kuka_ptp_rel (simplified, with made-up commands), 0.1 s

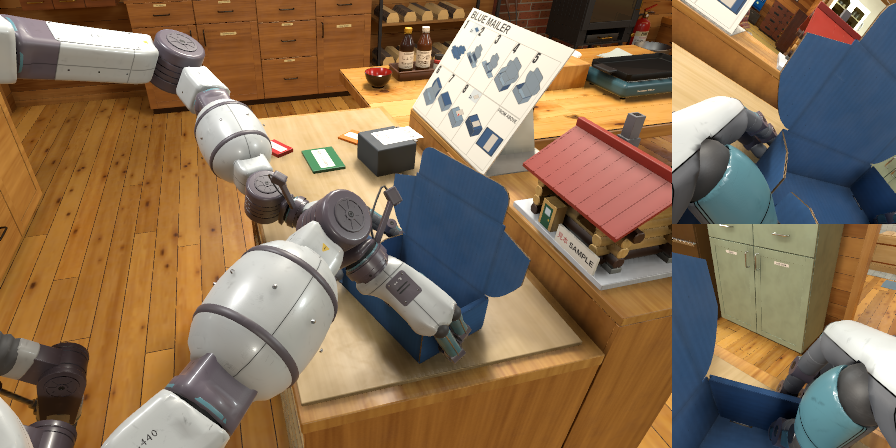R joints 75 44 -51 104 13 -95 121, 831 -305 822, 46 12 -88, 31 -95 3, 3, tips 22 47 152, 31 71 154, 6 71 153. L joints 104 35 -106 103 160 38 -1, 787 -99 819, 27 -89 -37, -96 -29 0, 119, tips 21 22 147, 30 -136 150, 6 -134 153. Torso joints 384. Base. Camera 538 -760 1388, 21 79 -57, 96 -26 -1

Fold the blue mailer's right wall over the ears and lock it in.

R: PTP_REL {A1 -0.04, A2 0.13, A3 0.66, A4 0.23, A5 0.87, A6 -0.01, A7 -0.02}
R: GRIP(0.0)
R: SET_thumb({thumb_x -0.6, thumb_y -8.8, thumb_z 3.6})
R: SET_index({index_x 0.2, index_y 6.4, index_z 2.6})
R: SET_middle({middle_x -0.5, middle_y 1.9, middle_z 1.4})
L: PTP_REL {A1 0.01, A2 0.03, A3 0.00, A4 0.07, A5 -0.01, A6 0.04, A7 -0.01}
L: GRIP(118.4)
